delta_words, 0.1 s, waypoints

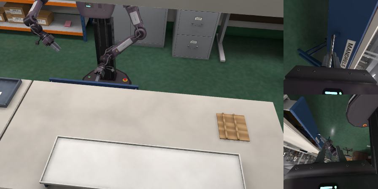R -600 1247 1663, 71 66 -26, 7 31 95, 35. L -307 1427 1476, -28 51 -81, -5 -85 -52, 10. Base. Camera 2130, 2 72 69, 100 -3 0

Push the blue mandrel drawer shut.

R right 0 tipleft 1 L left 2 near 49 tipnear 1 close 10 B500500500
